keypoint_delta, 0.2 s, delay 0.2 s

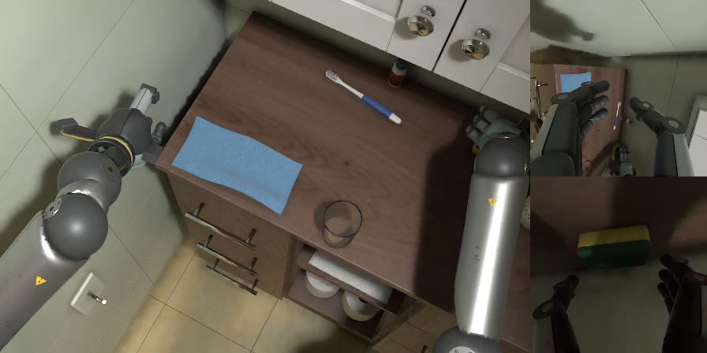R 468 1078 518, 38 76 53, -81 0 59, 116, tips 0 -68 145, 23 66 146, 0 66 147, -23 66 146. L -182 871 462, 15 63 76, 30 -76 57, 28, tips 0 24 145, 23 -22 147, 0 -22 146, -23 -22 146. Camera 1142, 0 93 37, 100 0 0

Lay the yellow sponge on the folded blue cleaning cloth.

R502532496504501499495500503t500499500i500499501m500499500r500500500 L500500500t500500500i500500500m500500500r500500500
